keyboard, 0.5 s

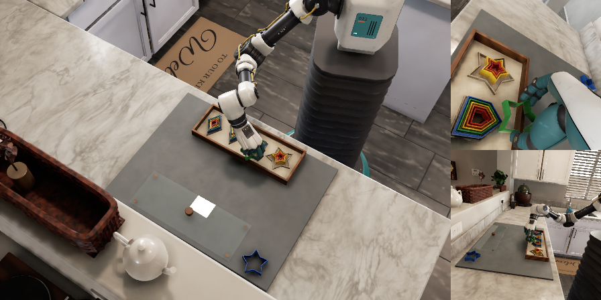R 104 1560 973, -1 100 0, 67 1 -74, 48, tips 15 16 124, 24 79 125, 6 78 125, -10 42 58, -21 41 52. Base. Camera 1642, 0 85 53, 100 -1 0

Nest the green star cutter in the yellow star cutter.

> d90 f3 s2 e3 x15 index 0 -1 0 ring -1 1 -1 little 0 1 -1
